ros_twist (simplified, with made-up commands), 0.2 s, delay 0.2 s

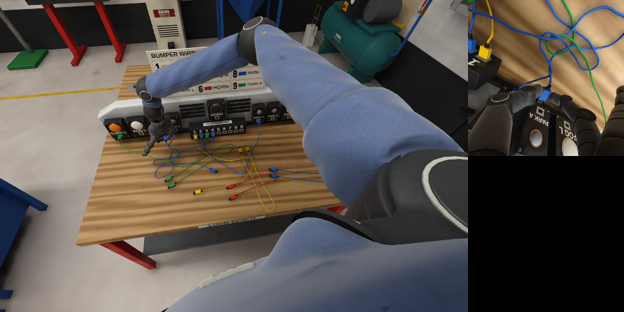R 918 -102 952, 28 -3 -96, -19 98 -8, 65, tips 0 -17 176, 15 126 155, -15 16 178. Base. Head -30 53. Camera 124 -43 1753, 52 -31 -80, -51 -86 0

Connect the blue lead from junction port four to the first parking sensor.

twist: {linear: {x: 0.080, y: -0.011, z: -0.047}, angular: {x: 0.12, y: 0.13, z: -0.08}}
gripper: {position: 0.050}
thumb: {thumb_x: 0.000, thumb_y: 0.000, thumb_z: 0.000}
index: {index_x: 0.000, index_y: 0.000, index_z: 0.000}
middle: {middle_x: 0.000, middle_y: 0.000, middle_z: 0.000}
cmd_vel: {linear: {x: 0.000, y: 0.000}, angular: {z: 0.00}}
head: {pan: 0.00, tilt: 0.00}
